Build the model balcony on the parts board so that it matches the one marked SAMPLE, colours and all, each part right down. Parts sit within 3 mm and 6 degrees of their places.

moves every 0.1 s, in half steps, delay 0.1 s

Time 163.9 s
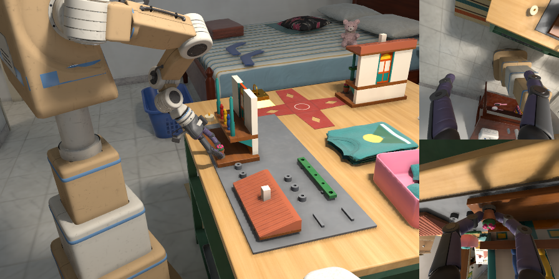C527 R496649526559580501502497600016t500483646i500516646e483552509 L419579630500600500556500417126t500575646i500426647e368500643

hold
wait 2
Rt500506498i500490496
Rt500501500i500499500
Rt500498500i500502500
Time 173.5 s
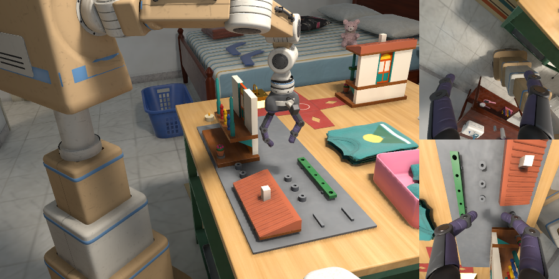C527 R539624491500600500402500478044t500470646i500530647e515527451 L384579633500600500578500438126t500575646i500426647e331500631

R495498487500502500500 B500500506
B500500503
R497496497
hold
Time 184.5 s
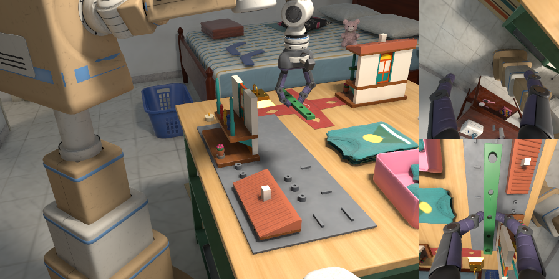C527 R548597500500600499402500478015t500485645i500517646e517517459 L382579633500600500579500439126t500575646i500426647e330500630

R465474527
R464476530
R465478532
R465480532e499474522
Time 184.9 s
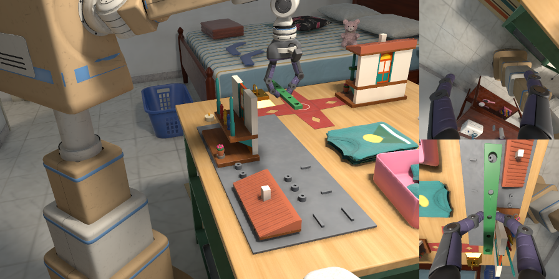C527 R541592506500600499402500478015t500485645i500517646e517513461 L382579633500600500579500439126t500575646i500426647e330500630

R467480533
R467482533
R466486535
R466488535
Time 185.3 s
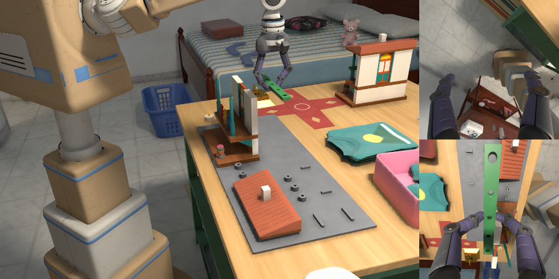C527 R534589513500600499402500478015t500485645i500517646e517509465 L382579633500600500579500439126t500575646i500426647e330500630

R464490536
R465492534e498480530
R463494534e496474531
R465496534
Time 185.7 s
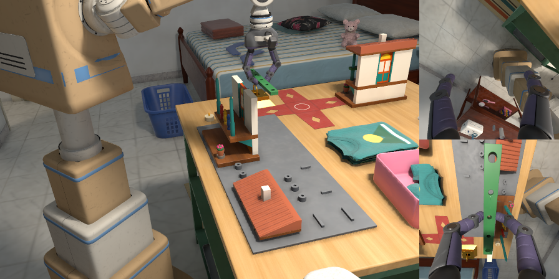C527 R528588520500600499402500478015t500485645i500517646e517505471 L382579633500600500579500439126t500575646i500426647e330500630

R466498535
R467500537
R468498535
R468498535
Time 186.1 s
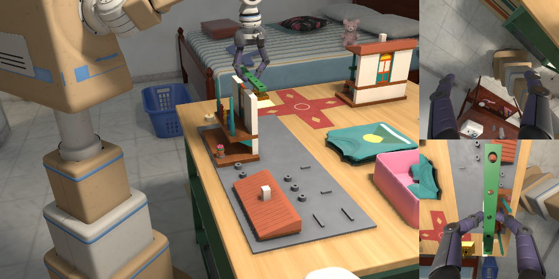C527 R521589528500600499402500478015t500485645i500517646e517504478 L382579634500600500579500439126t500575646i500426647e330500630

R466498535
R466500535e493490541
R467500533
R467500533
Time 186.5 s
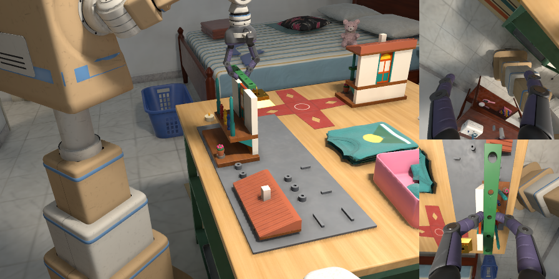C527 R515589536500600499402500478015t500485645i500517646e515502485 L382579634500600500579500439126t500575646i500426647e329500630

R465502534
R467502533
R467504533
R469508532
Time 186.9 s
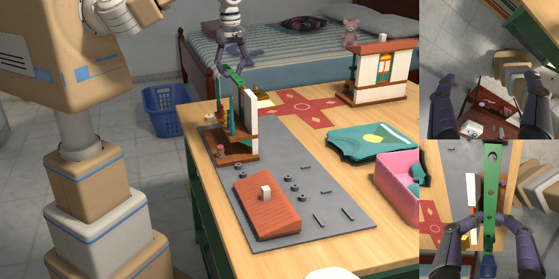C527 R508590543500600499402500478015t500485645i500517646e514502493 L382579634500600500579500439126t500575646i500426647e329500630

R470512528
R474514522
R480514516
R489512510
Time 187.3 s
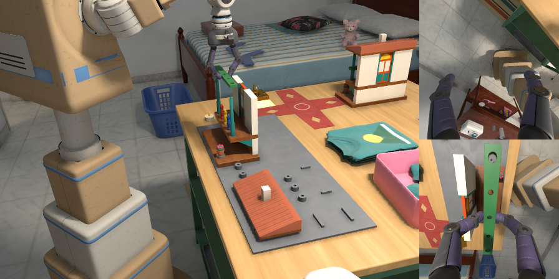C527 R503593548500600499402500478015t500485645i500517646e513503500 L382579634500600500579500439126t500575646i500426647e329500630

R491508505
R494502502502500499500
hold
hold
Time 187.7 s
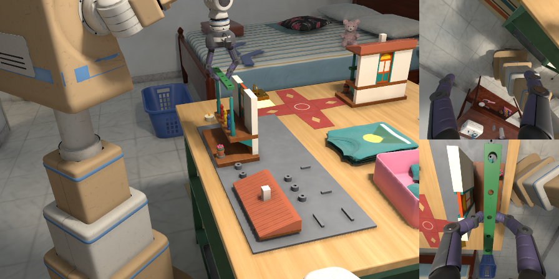C527 R502595549500600499402500478015t500485645i500517646e513504501 L382579634500600500579500439126t500575646i500426647e329500630

R499498498
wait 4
R499498496
R501498496
hold
hold
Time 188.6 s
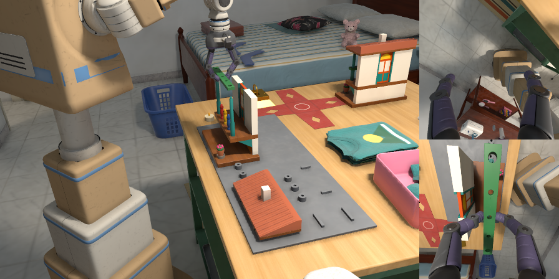C527 R502595549500600499402500478015t500485645i500517646e513504501 L382579634500600500579500439126t500575646i500426647e329500630

hold
R499500498
R499504498
R499508496
R501508496
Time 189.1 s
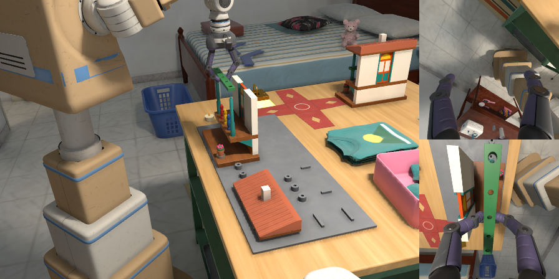C527 R502596549500600499402500478015t500485645i500517646e513505501 L382579634500600500579500439126t500575646i500426647e329500630

R501510496
R499510496500502500500
R499510496
R499508498
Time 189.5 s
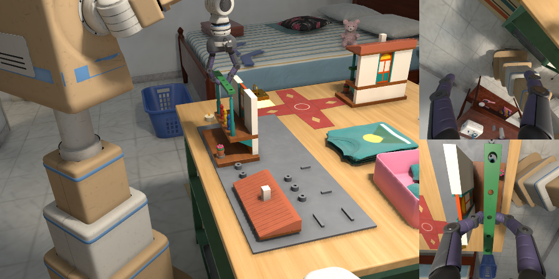C527 R502599549500600499402500479015t500485645i500517646e513506501 L382579634500600500579500439126t500575646i500426647e329500630

R499508498
R499508498
R499510498
R499508496
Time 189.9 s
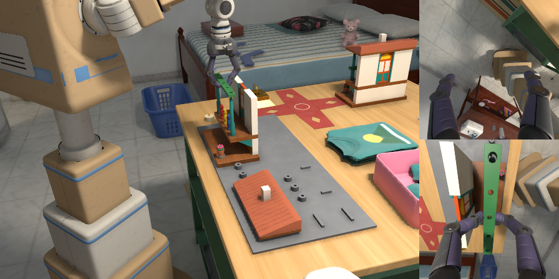C527 R503601549500600499402500479015t500485645i500517646e514508502 L382579634500600500579500439126t500575646i500426647e329500630

R499504496
hold
hold
hold
R497498499e496494508
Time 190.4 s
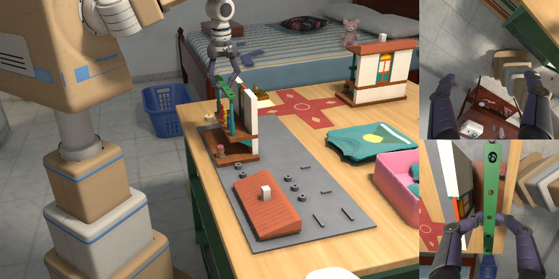C527 R503602549500600499402500479015t500485645i500517646e514508502 L382579634500600500579500439126t500575646i500426647e329500630

hold
R497498497
R497500497
R497498499500498500500
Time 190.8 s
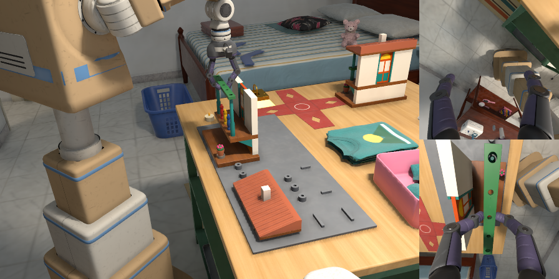C527 R502602549500600499402500479015t500485645i500517646e514508502 L382579634500600500579500439126t500575646i500426647e329500630

hold
R499498498500500500500
R499500496
R499504496
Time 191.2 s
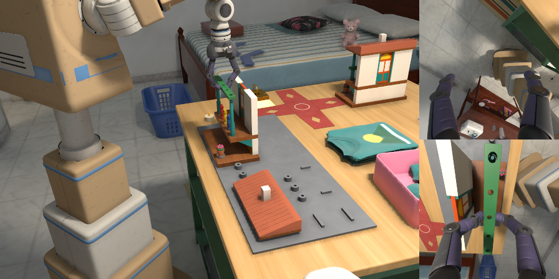C527 R502602549500600499402500478015t500485645i500517646e513508502 L382579634500600500579500439126t500575646i500426647e329500630

R499506496
R499506496
R499506496
hold
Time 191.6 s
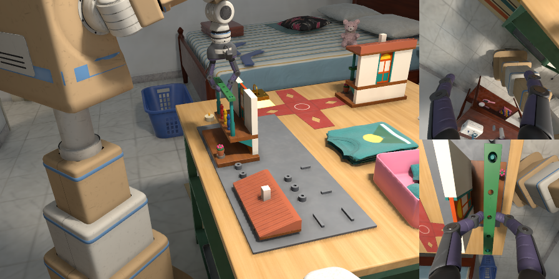C527 R502604549500600499402500478015t500485645i500517646e514509502 L382579634500600500579500439126t500575646i500426647e329500630

hold
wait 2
R499498498
R499500498
R497502499
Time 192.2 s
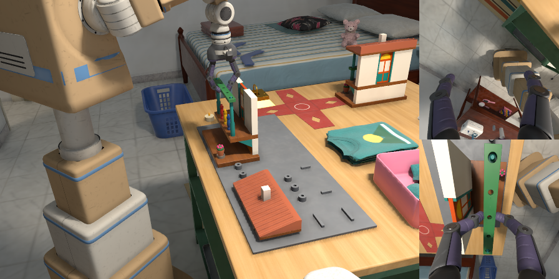C527 R502605549500600499402500478015t500485645i500517646e514509502 L382579634500600500579500439126t500575646i500426647e329500630

R497504499
R499506498
R499508498
R499510498
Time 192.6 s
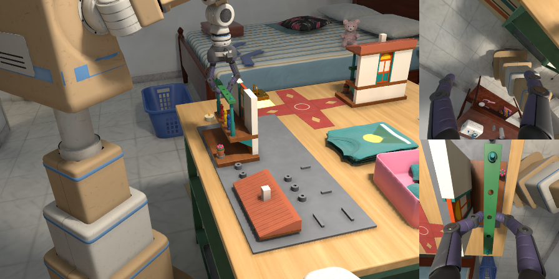C527 R502606549500600499402500478015t500485645i500517646e514510503 L382579634500600500579500439126t500575646i500426647e329500630

R497510499
R497510499
R499510498
R499510498
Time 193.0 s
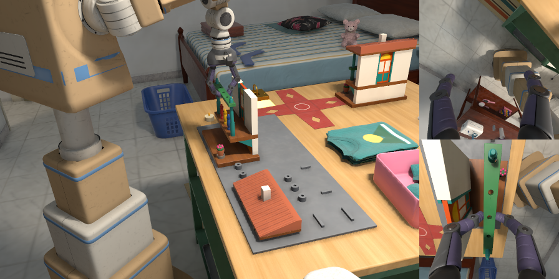C527 R502609549500600499402500478015t500485645i500517646e514512504 L382579634500600500579500439126t500575646i500426647e329500630

R499510498
R499508498
R499508498
R499508498
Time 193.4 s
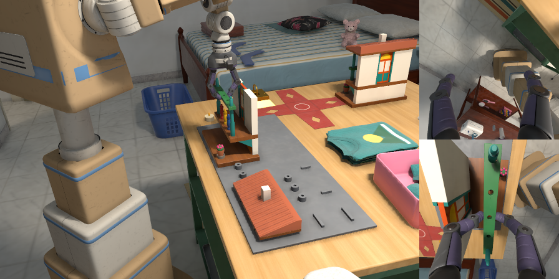C527 R502611549500600499402500478015t500485645i500517646e514513504 L382579634500600500579500439126t500575646i500426647e329500630

R499510498
R499508496
R499508496
R499508496
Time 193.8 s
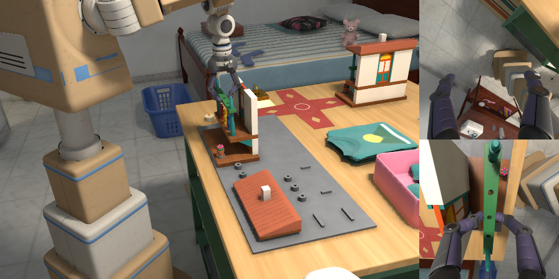C527 R502614549500600499402500478015t500485645i500517646e514515505 L382579634500600500579500439126t500575646i500426647e329500630

R499510498
R499510498
R497510497
R497508497
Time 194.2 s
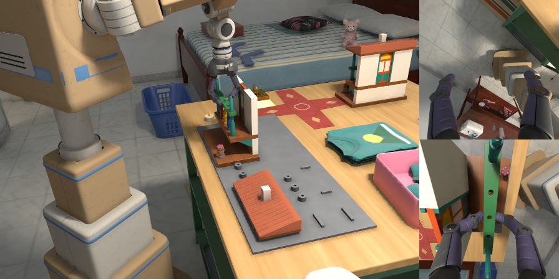C527 R502617549500600499402500478015t500485645i500517646e514517505 L382579634500600500579500439126t500575646i500426647e329500630

R497508499
R497508499
R497508499
R499508498
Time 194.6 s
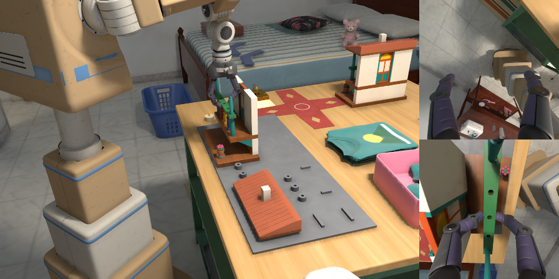C527 R502619549500600499402500478015t500485645i500517646e514518506 L382579634500600500579500439126t500575646i500426647e329500630

hold
R499500498
hold
hold
R499498498
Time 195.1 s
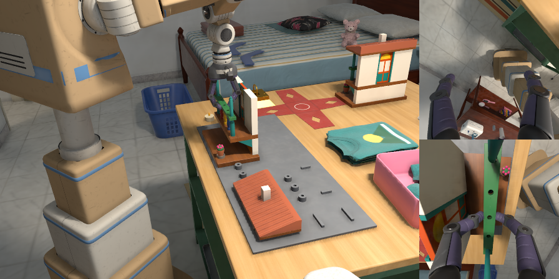C527 R502620549500600499402500478015t500485645i500517646e514519506 L382579634500600500579500439126t500575646i500426647e329500630

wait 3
R499500496
R499502496
R499504496
R497506499
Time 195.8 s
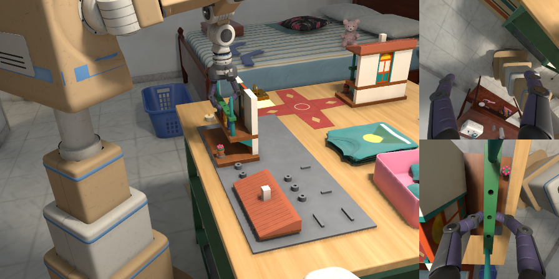C527 R502620549500600499402500478015t500485645i500517646e514519506 L382579634500600500579500439126t500575646i500426647e329500630

R497506499
R499504496
R499502496
R499502496
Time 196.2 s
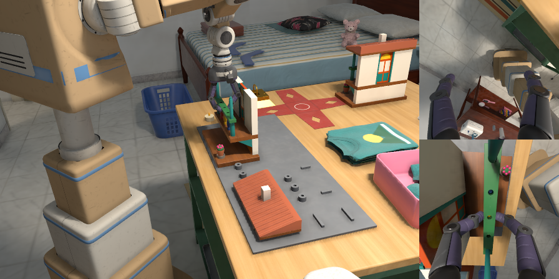C527 R502622549500600499402500478015t500485645i500517646e514520506 L382579634500600500579500439126t500575646i500426647e329500630

hold
R499500498
hold
R499500498
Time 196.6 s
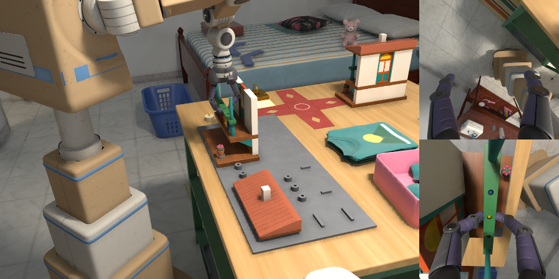C527 R502623549500600499402500478015t500485645i500517646e514521506 L382579634500600500579500439126t500575646i500426647e329500630

hold
R499500498
hold
R500502500
hold
R499498498
hold
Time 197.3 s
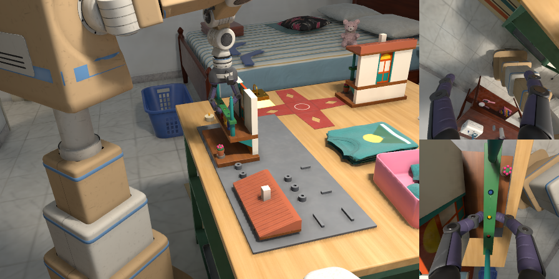C527 R502623549500600499402500478015t500485645i500517646e514521507 L382579634500600500579500439126t500575646i500426647e330500630

R499498498
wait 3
Rt500517492i500474487
Rt500507497i500488496
Rt500499500i500501500
Rt500497500i500503500
Rt500496500i500504500
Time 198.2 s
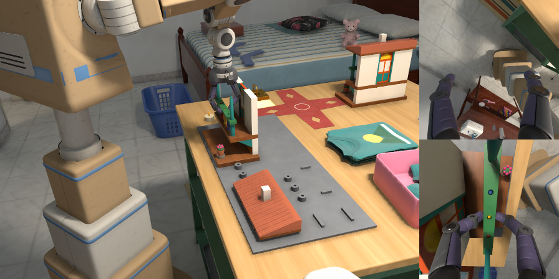C527 R502623549500600499402500478020t500482646i500519646e514521507 L382579634500600500579500439126t500575646i500426647e329500630

hold
R497498499t500498500
Rt500498500
hold
hold
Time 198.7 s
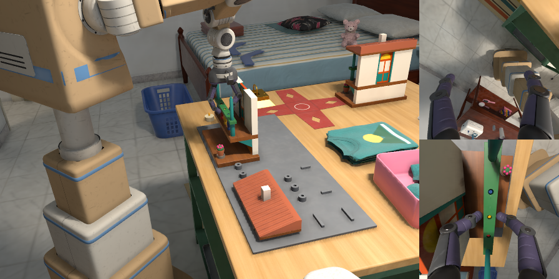C527 R502623549500600499402500478027t500478646i500521646e514521507 L382579634500600500579500439126t500575646i500426647e329500630

hold
R499494498
R499490498i500501500
R499484498
R499480496
R497474497
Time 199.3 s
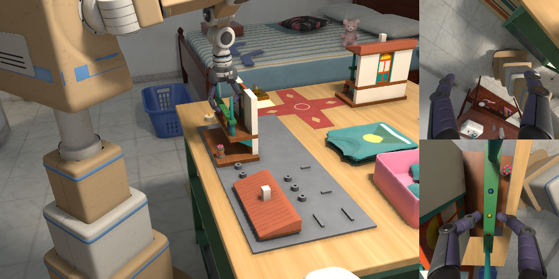C527 R502621549500600499402500478027t500478646i500522646e514520506 L382579634500600500579500439126t500575646i500426647e329500630

R495468498
R493462498
R492462496
R492462494
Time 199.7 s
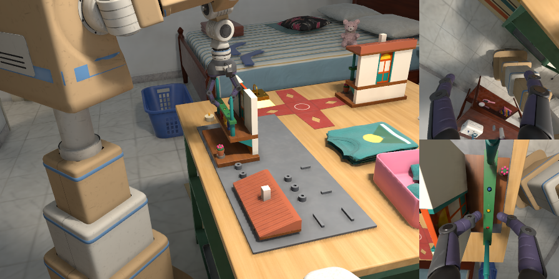C527 R502615549500600499402500478027t500478646i500522646e514515505 L382579634500600500579500439126t500575646i500426647e329500630

R493464492
R494462496
R495462498
R495462498
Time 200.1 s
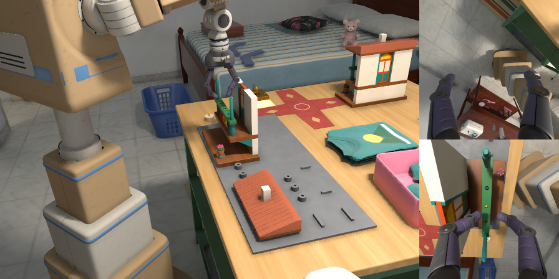C527 R500607548500600499402500478027t500478646i500522646e514511503 L382579634500600500579500439126t500575646i500426647e329500630

R496464499
R496462499
R495462498
R497464497
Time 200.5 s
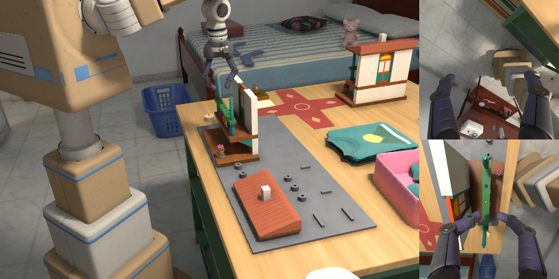C527 R500600548500600499402500478027t500478646i500522646e514507501 L382579634500600500579500439126t500575646i500426647e329500630

R497464497
R497468499e492478501
R499474498
R499480498
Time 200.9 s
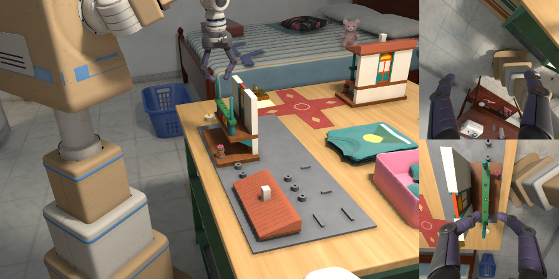C527 R499594548500600499402500478027t500478646i500522646e513503500 L382579634500600500579500439126t500575646i500426647e329500630

R499484498
hold
hold
hold
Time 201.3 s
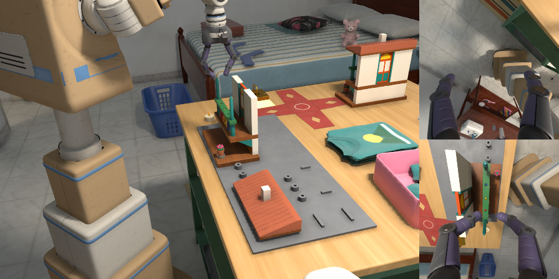C527 R499591548500600499402500478027t500478646i500522646e512502500 L382579634500600500579500439126t500575646i500426647e329500630

B500500497
B500500486
B500500469
B500500452
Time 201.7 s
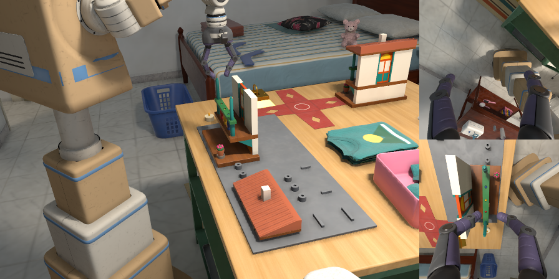C527 R500591544500600499402500482027t500478646i500522646e511502495 L386579634500600500577500436126t500575646i500426647e334500632

B500500441
B500500435
B500500437
B500500444
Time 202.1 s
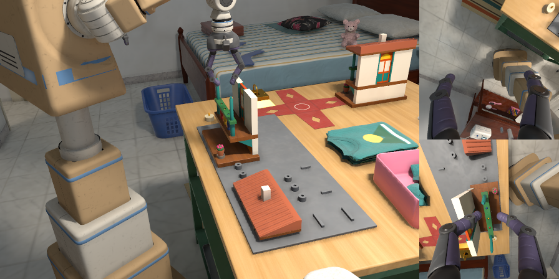C527 R504591524500600499400500500027t500478646i500522646e506502474 L407579632500600500564500423126t500575646i500426647e356500640

B500500458
B500500476
hold
hold
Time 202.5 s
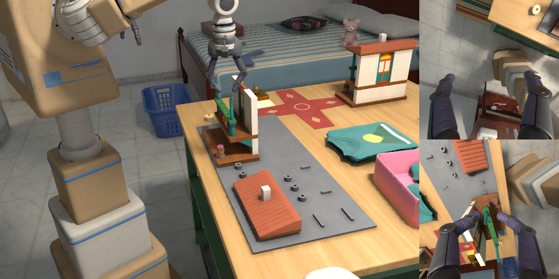C527 R504591514500600499400500508027t500478646i500522646e502502464 L417579630499600500558500419126t500575646i500426647e366500642

Rt500498500i500502500 B500500500
R500498494t500490500i500509500
R502502487500498500500
R505504477500496500500
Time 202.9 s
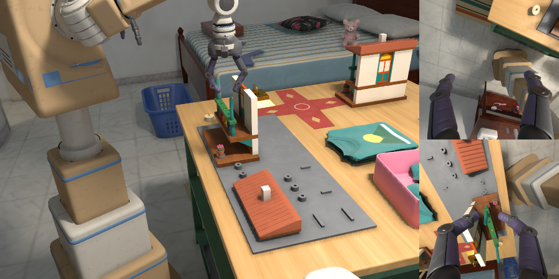C527 R504592513500600499400500507041t500470646i500528646e502502463 L417579630500600500558500418126t500575646i500426647e366500642

R508508469500496500500
R511512460500494500500
R511516454500494500500
R512516451500492500500
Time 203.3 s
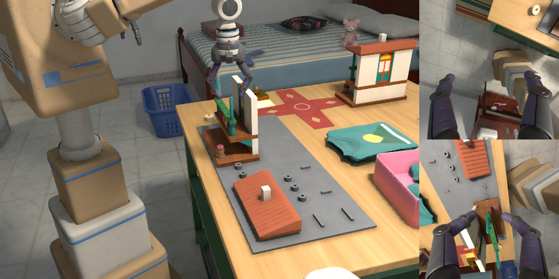C527 R507594506500600499400500503046t500468646i500531646e503504457 L417579630500600500558500419126t500575646i500426647e366500642

R514518449500492500500
R514522450500492500500
R515524452500492500500
R515524452499492498500
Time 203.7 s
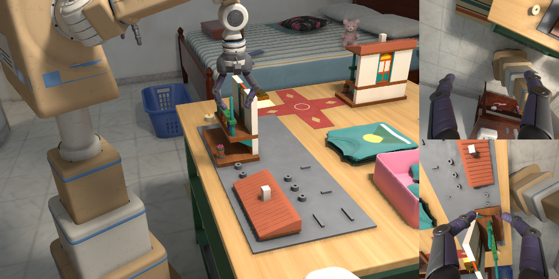C527 R510599496499600499400499497046t500468646i500531646e503508448 L417579630500600500558500419126t500575646i500426647e366500642

R513524453499492498500
R513524453499492498500
R515526452500492500500
R518526454500494500500e494514472
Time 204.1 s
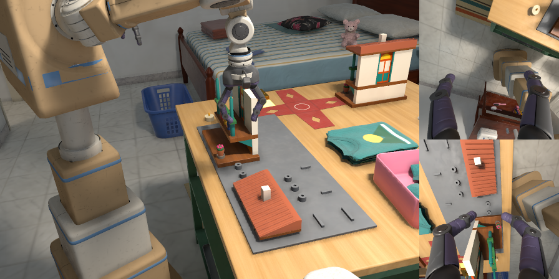C527 R514605486500600499400500492046t500468646i500531646e502513440 L417579630500600500558500419126t500575646i500426647e366500642

R516526454500494500500
R516526456501492497500
R516530454499492498500e494530470
R516528456499494498500
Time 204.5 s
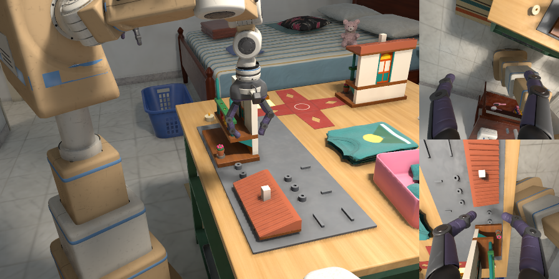C527 R518611477500600500401500486046t500468646i500531646e500517433 L417579630500600500558500419126t500575646i500426647e366500642

R516528456500494500500
R518530460500494500500e495528479
R520534461499494498500
R517536464499494498500
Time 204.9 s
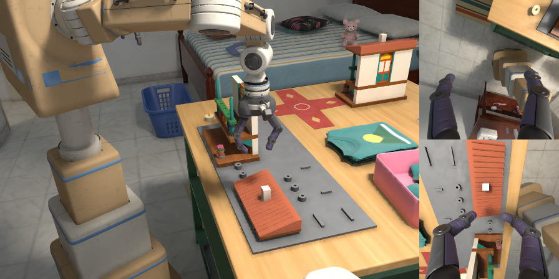C527 R522618469500600499402499482046t500468646i500531646e499522428 L417578630500600500558500419126t500575646i500426647e366500642

R514540467499494498500e497528492 Le503502497
R510542473501494497500
R505542479e499532496
R503536484
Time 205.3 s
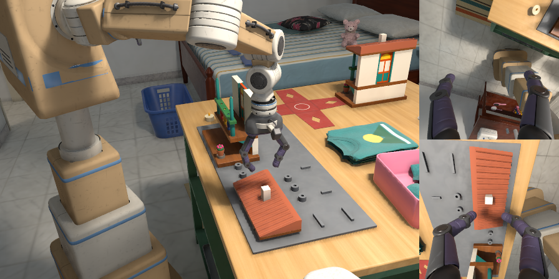C527 R525628463500600500402500478046t500468646i500531646e498528427 L417578630500600500558500419126t500575646i500426647e366500642

R500530489500500500500
R500520494
R497512497
R495504498
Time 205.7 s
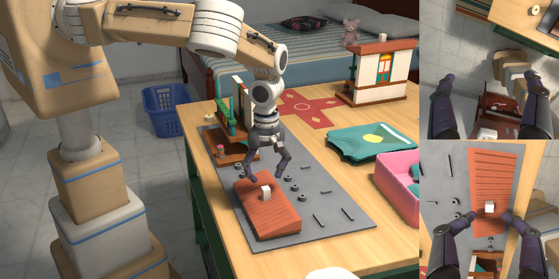C527 R525633461500600500402500478046t500468646i500531646e498531427 L417579630500600500558500419126t500575646i500426647e366500642

hold
hold
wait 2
R499496503
hold
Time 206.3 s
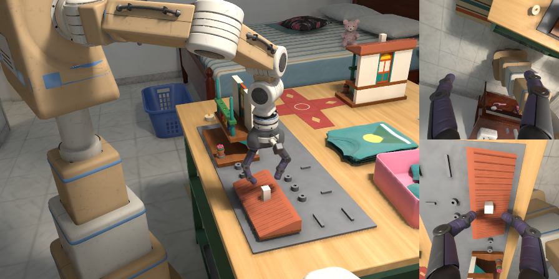C527 R525633461500600500402500478046t500468646i500531646e498531427 L417579630500600500558500419126t500575646i500426647e366500642

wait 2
R496498501
R496504499
R497508499
R497510499
